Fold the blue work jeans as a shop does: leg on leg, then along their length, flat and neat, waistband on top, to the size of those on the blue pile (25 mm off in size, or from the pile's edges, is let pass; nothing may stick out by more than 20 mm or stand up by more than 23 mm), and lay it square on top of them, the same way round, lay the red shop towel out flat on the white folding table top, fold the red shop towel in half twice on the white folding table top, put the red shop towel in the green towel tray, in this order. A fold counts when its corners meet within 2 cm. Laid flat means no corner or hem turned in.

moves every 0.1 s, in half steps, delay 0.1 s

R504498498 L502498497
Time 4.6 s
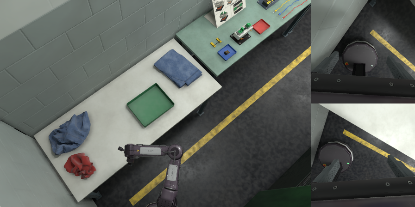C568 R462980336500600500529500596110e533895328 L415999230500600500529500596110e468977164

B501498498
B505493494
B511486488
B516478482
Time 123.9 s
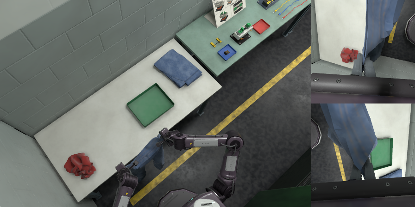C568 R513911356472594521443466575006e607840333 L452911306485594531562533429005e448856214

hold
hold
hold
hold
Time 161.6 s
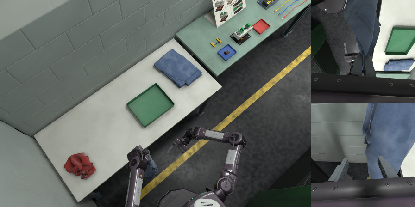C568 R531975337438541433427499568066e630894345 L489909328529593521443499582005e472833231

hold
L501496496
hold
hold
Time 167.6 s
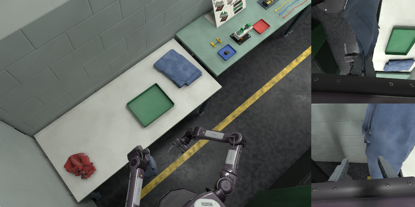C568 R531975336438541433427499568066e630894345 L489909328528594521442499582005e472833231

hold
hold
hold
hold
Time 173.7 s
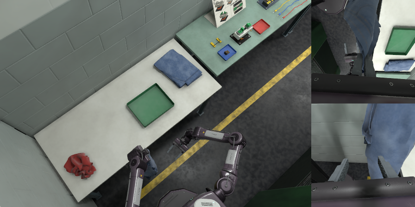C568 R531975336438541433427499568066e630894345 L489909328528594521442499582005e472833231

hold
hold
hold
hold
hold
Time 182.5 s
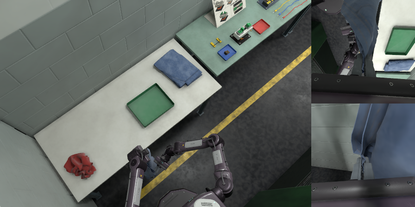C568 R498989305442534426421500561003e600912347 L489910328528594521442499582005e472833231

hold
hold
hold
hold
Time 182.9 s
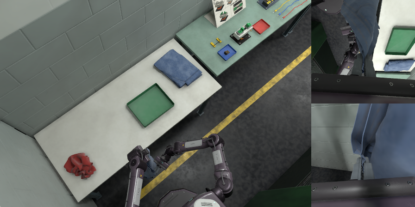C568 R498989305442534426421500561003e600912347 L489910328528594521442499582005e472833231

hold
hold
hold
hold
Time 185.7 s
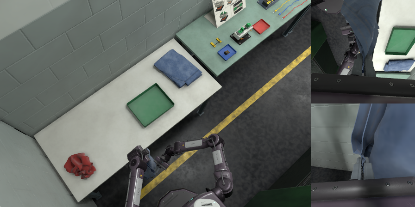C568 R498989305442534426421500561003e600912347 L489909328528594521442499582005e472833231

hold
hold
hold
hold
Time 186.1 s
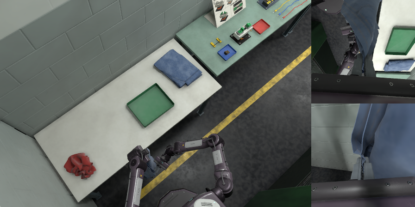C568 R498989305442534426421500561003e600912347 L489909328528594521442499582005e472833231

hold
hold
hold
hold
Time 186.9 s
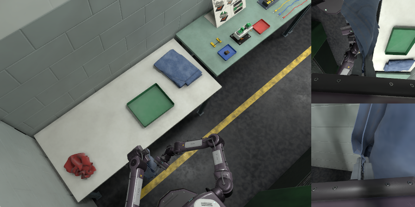C568 R498989305442534426421500561003e600912347 L489910328528594521442499582005e472833231

hold
hold
hold
hold
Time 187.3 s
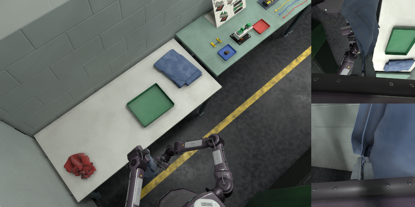C568 R498989305442534426421500561003e600912347 L489909328528594521442499582005e472833231

hold
hold
hold
hold
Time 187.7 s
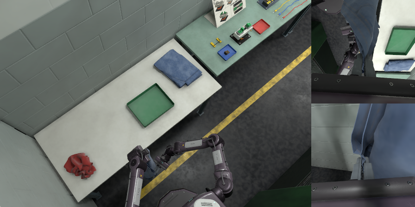C568 R498989305442534426421500561003e600912347 L489909328528594521442499582005e472833231

hold
L501494496500498500500
R502496501501500498500 L497496493500486500500
R505494506504500498500 L494498491500474500500
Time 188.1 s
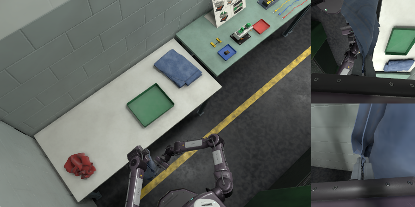C568 R498989305442534426421500561003e600912347 L488909328528594521442499581005e472833231

R507494507504502498500 L492498490503468499500
R505494506 L494496491503466499500
R505494506502500497500 L495498489500468500500
R504494508504500498500 L497500491500468500500
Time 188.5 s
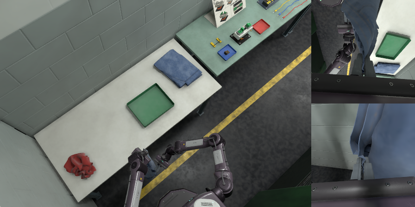C568 R499988307442536427421500562003e602910348 L487910327523593528425499566005e469833227

R505494511503502499500 L496500492500466500500
R505494511501502498500 L494498491500468500500
R505494511502502497500 L495498489500468500500
R504494508504502498500 L493500488500468500500
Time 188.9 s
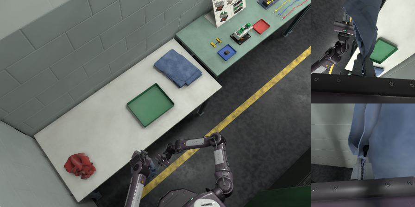C568 R500987310442539428422500563003e603909348 L486911326515594532411499545005e468834225

R505494506 L491500489500468500500
R507494507504500498500 L492500490502468501500
R506494509 L492500490502468501500
R506492509502502497500 L492498490500466500500
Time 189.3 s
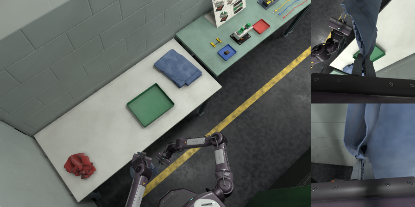C568 R501986312442541430423500563003e604907349 L484912325507593535402499522005e467834224

R506494509 L494498491500466500500
R506494509503502499500 L495498489500468500500
R505496506503500499500 L493498488500468500500
R505494506504500498500 L492498490500468500500e509496508
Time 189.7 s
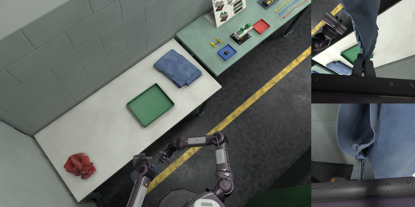C568 R502985315442544431423500564003e606905349 L482913323497594535400499493005e468834224

R504494508 L493500488500468500500
R506492509502502497500 L493500488502468501500
R506490509 L492500490502468501500
R507490507504502498500 L491502489501468498500
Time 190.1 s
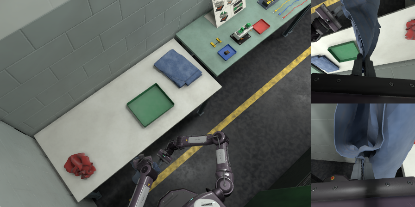C568 R503984317443546432424500565003e607903349 L480914322489593534404499471005e469833225

R508488510507504497500 L489502488502468494500
R508486513509506494500e505476503 L487500484503468492500
R507482514510506492500 L484500482506470492500
R504480515512504493500 L484500482507470490500
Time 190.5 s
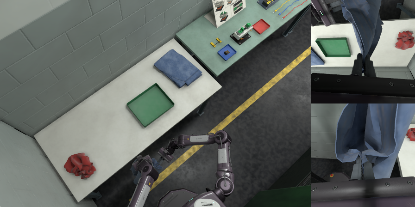C568 R505982321442551436426499567003e609899350 L478915320484594531415503448005e468834226

R506480516512504493500 L484502482505470489500e487510494
R508478517511506495500 L484504484505470489500
R509476518511506495500 L486504485505470489500
R509476518512506493500 L486502485504470491500
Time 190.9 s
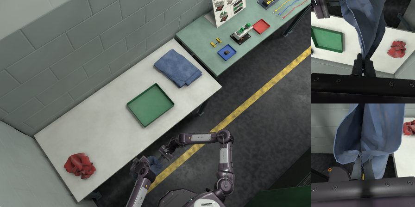C568 R506977325442559444429496570003e613893350 L473917317485594532432513428005e463837223

R508478517510506492500 L484502484506470492500
R508480517509506494500 L484502482507470490500
R509480516511506495500 L484504482505470489500
R509478516512506493500 L486504481505470489500e490510493
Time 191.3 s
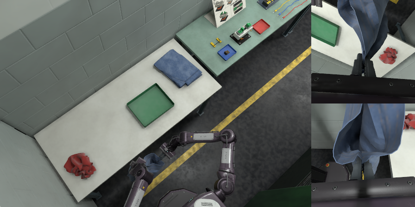C568 R508973330443565450431495572003e616890350 L470918315484593532449520416005e461839221

R510478517512506493500 L490502483507470490500
R510478517512504493500 L488502485507470490500
R510476514509504494500 L486502485505470489500
R506476516511506495500 L484504484505470489500
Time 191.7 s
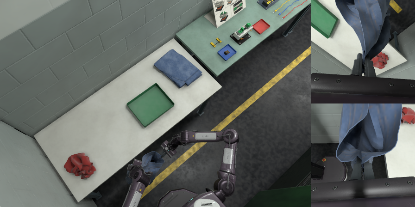C568 R510969334445572459434492574003e618886349 L467920312485593532472527408005e458841218

R504472515512506493500 L482504483504470491500
R504468515512506493500 L481504482504470491500
R504464515517506490500e491468499 L478504483506472492500e491510489
R503462514523508487500 L477506480506472495500
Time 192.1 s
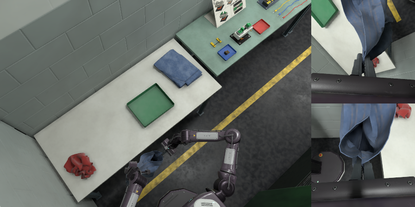C568 R511963338446578467437489577003e620882348 L463922309485594532496531405005e455844215

R500458514526508486500 L477508477506472495500
R497454515527506485500 L476508474506472495500
R499450516527508485500 L472510474506472495500
R499446516526508486500 L469510474503472495500
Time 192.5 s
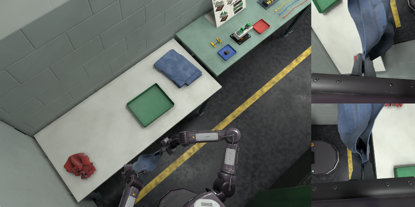C568 R511953343456589488439480577003e615871347 L456925305482593532521536409005e452848210

R499446516526508486500e460450492 L471510475503472495500e492510490
R500446517529508486500 L472510476506472495500
R500446517528506487500 L474510475506474495500
R500446514526506486500 L472510474505472496500
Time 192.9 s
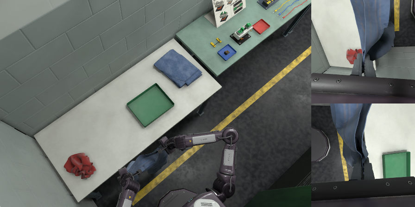C568 R511943347464593507441471576003e609863346 L450928300479593531539537416005e450850207

R498446513526508486500 L472508474505472496500
R497448512526508486500 L476508479503474495500e497508491
R500468507516504491500 L487504487502484497500
L499498494
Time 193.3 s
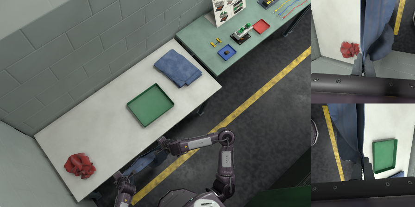C568 R509931350476593529441462572003e598852341 L443931295477593529558537428005e449853202

hold
hold
R506496499
hold
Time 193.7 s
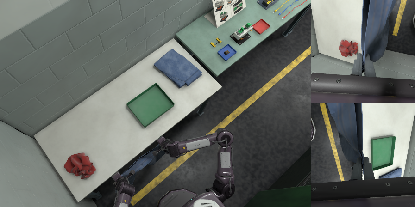C568 R510930351477593529441463572003e598852341 L443931295476593529559538428005e449853202

hold
hold
hold
hold
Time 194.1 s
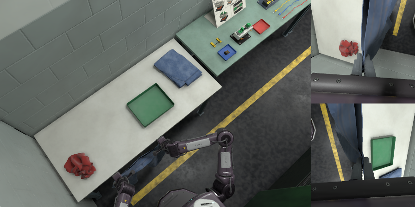C568 R510930350476593529441463572003e598852341 L443931295476593529559538428005e449853202

hold
hold
hold
hold
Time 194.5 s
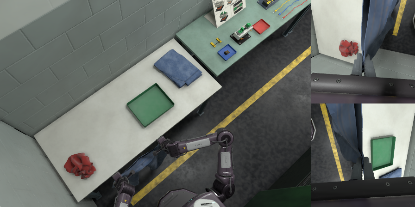C568 R510930351476593529441463572003e598852341 L443931295476593529559538428005e449853202

hold
hold
hold
hold
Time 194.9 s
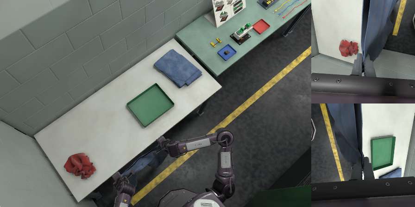C568 R510930351476593529441463572003e598852341 L443931295476593529559538428005e449853202

hold
hold
hold
hold
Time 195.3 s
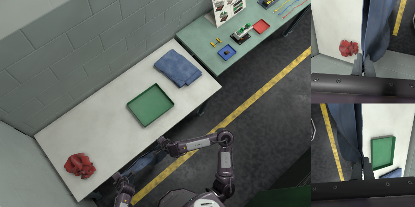C568 R510930351476593529441463572003e598852341 L443931295476593529559538428005e449853202

hold
hold
hold
hold
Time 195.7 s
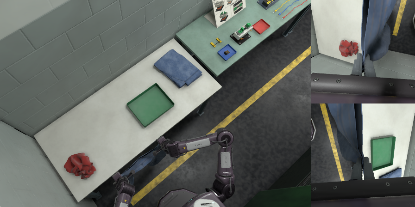C568 R510930351476593529441463572003e598852341 L443931295476593529559538428005e449853202

hold
hold
hold
hold
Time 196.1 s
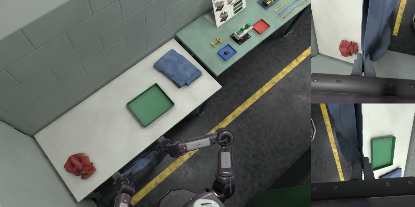C568 R510930351476593529441463572003e598852341 L443931295476593529559538428005e449853202

hold
hold
hold
hold
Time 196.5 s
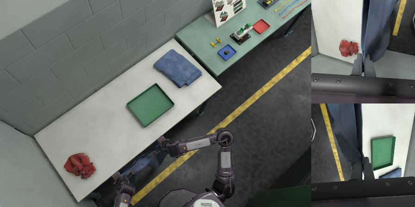C568 R510930351476593529441463572003e598852341 L443931295476593529559538428005e449853202

hold
hold
hold
hold
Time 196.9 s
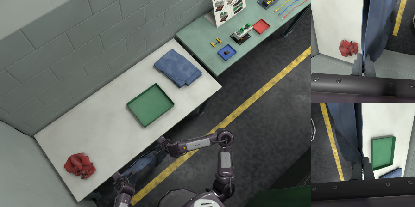C568 R510930351476593529441463572003e598852341 L443931295476593529559538428005e449853202

hold
hold
hold
hold
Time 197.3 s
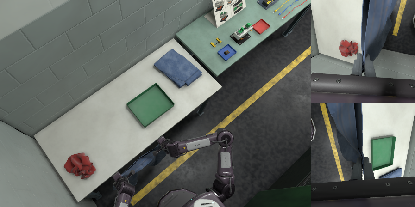C568 R510930351476593529441463572003e598852341 L443931295476593529559538428005e449853202

hold
hold
hold
hold
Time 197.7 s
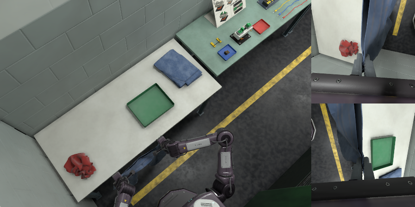C568 R510930351476593529441463572003e598852341 L443931295476593529559538428005e449853202

hold
hold
hold
hold
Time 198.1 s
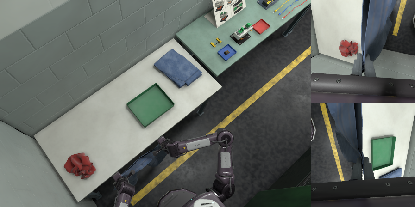C568 R510930351476593529441463572003e598852341 L443931295476593529559538428005e449853202

hold
hold
hold
hold
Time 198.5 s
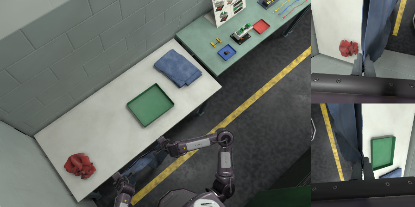C568 R510930351476593529441463572003e598852341 L443931295476593529559538428005e449853202

hold
hold
hold
R494460508510500507500e503482492 L496460509510500507500
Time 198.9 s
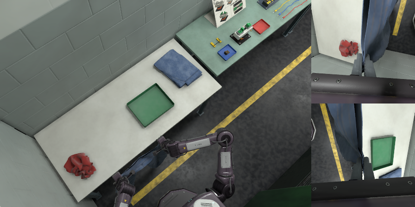C568 R510930351476593529441463572003e598852341 L443931295476593529559538428005e449853202

R487424520519500515500 L489422519517500514500
R485408519522500517500 L484406520520500516500
R488408518520500516500e514464476 L482408519522500517500
R485408522520500516500e517456468 L481408521522500517500
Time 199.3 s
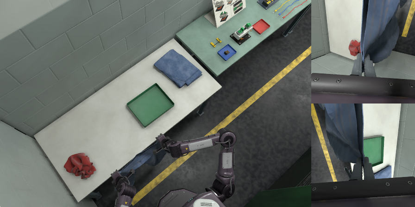C568 R507918354469587539445450567003e601848339 L440918299469587539555549432005e450851199

R485410522521500519500 L483410522520498516500
R483414525521500519500 L484412523520498516500e513482495
R481416528520500516500 L486414524519500518500
R480422530517500514500e497484486 L482416526516500516500
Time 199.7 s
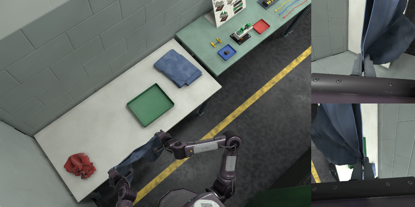C568 R503898359458575551452434558003e605841333 L436898304459575551548566442005e453847195

R477426530515500513500 L480420530514500512500
R474428531514500512500 L476428532515500510500
R470428530512500511500 L473432533514500512500e509484518
R470430530512500511500 L469432535512500511500
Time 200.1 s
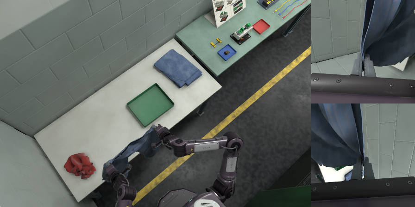C568 R496880368451564559459423549003e603837330 L430880312452564560541577451005e455843198

R473430533514500512500 L468428536512500511500
R473428537514500512500 L472430534514500512500
R470428540514500512500 L475428534515500510500
R474432538514500512500 L474428535513500509500e512486532
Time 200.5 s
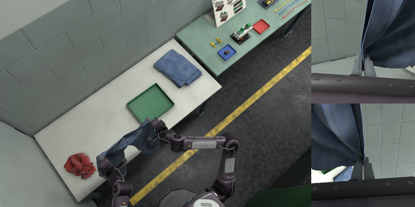C568 R489867375447556564464417543003e600836329 L423867320448556565535583457005e457841201

R480438533512500511500 L474432535512500511500
R492460519510500507500 L488456521509500508500
R501484503505500503500 L499484504
hold
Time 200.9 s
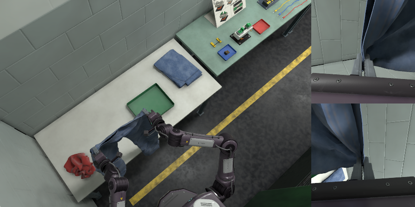C568 R484855382444547568470412536003e597835328 L417854327445548569530588463005e459839206

hold
hold
hold
hold
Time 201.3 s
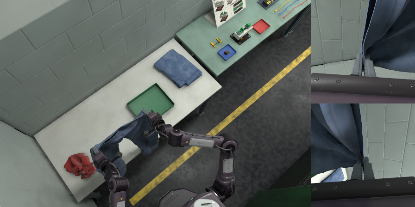C568 R484855382444547568470412536003e597835328 L417854327445547569530588464005e459839206

hold
hold
hold
hold
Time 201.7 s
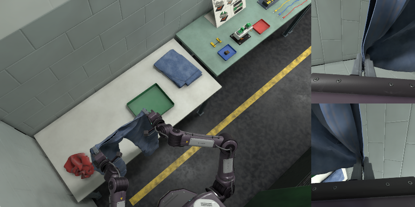C568 R484855382444547568470412536003e597835328 L417854327445547569530588464005e459839206

hold
hold
hold
hold
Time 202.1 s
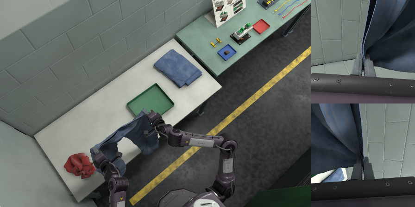C568 R484855382444547568470412536003e597835328 L417854327445547569530588464005e459839206

hold
hold
hold
B501500500
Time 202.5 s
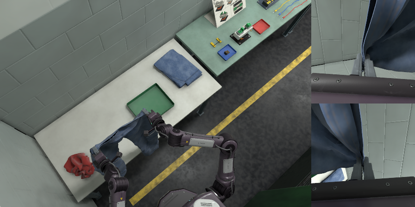C568 R484855382444547568470412536003e597835328 L417854327445547569530588464005e459839206

B504500500
L504496498 B508501500
B513501500
B517501500
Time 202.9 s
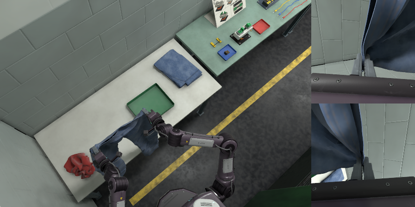C568 R483854383444547568470412536003e594835330 L416854328445547569530588464005e456839209

B521501500
B525502500
R504496498 B528502500
B531502500
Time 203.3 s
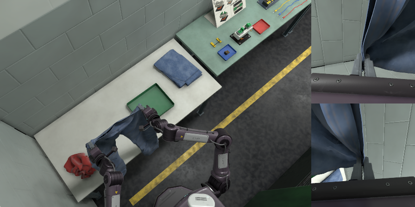C568 R476855390444547568470412536003e589835336 L410854335445547569530588464005e451839215

B534503500
B538503500
B540503500
B542503501
